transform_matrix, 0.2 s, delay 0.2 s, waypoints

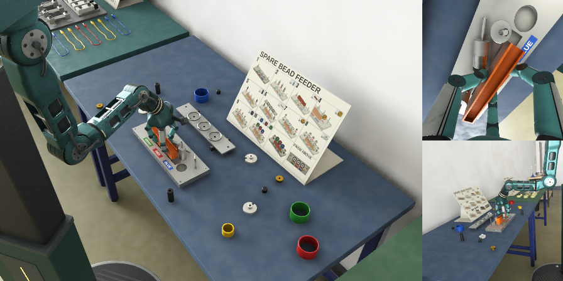R 414 -136 58, -2 -3 -100, -80 60 0, 41, tips 0 -17 155, 31 18 153, -30 18 153. Base. Camera -550 -649 1078, 69 24 -69, 32 -95 -1
matrix: -0.596 -0.803 -0.017 0.414 -0.802 0.596 -0.032 -0.136 0.036 -0.005 -0.999 0.058; gripper: 0.041; thumb: 0.000 -0.017 0.155; index: 0.031 0.018 0.153; middle: -0.030 0.018 0.153
base: 0.000 0.000 0.000

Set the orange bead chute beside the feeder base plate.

matrix: -0.605 -0.794 0.061 0.409 -0.793 0.593 -0.140 -0.140 0.075 -0.133 -0.988 0.056; gripper: 0.027; thumb: 0.000 0.013 0.137; index: 0.022 0.012 0.150; middle: -0.020 0.012 0.151
